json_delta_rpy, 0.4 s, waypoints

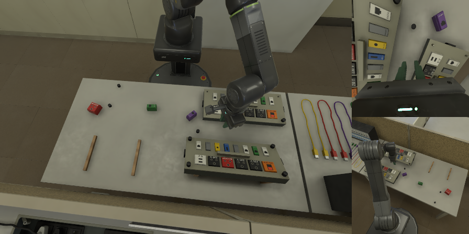R 564 232 806, 0 0 -100, -93 -38 0, 21. Base. Camera 843 76 1430, -41 -6 -91, -10 99 -2

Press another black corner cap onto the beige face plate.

{"arm": {"position": {"x": 18.5, "y": -94.9, "z": -8.2}, "rotation": {"roll": -0.5, "pitch": 0.0, "yaw": -10.6}, "grip": 0.18}, "base": {"forward": 0.0, "left": -0.1, "turn_left": 0.0}}
